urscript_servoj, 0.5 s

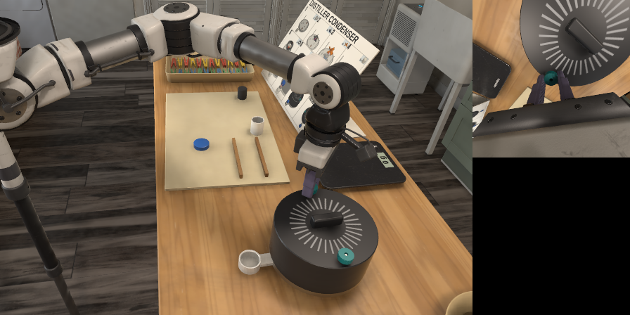R joints -35 97 90 87 83 90 164, 801 -83 114, 0 0 -100, -58 -81 0, 25. Torso joints 687. Base. Camera 560 -615 632, 12 77 -63, 99 -12 5
servoj([-0.6183, 1.6919, 1.5713, 1.5254, 1.4495, 1.5769, 2.8561])
rq_move(198)
set_torso([0.687])
set_base([0.000, 0.000, 0.0000])

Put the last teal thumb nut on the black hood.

servoj([-0.6188, 1.6915, 1.5711, 1.5261, 1.4505, 1.5763, 2.8731])
rq_move(163)
set_base([0.000, 0.000, 0.0001])
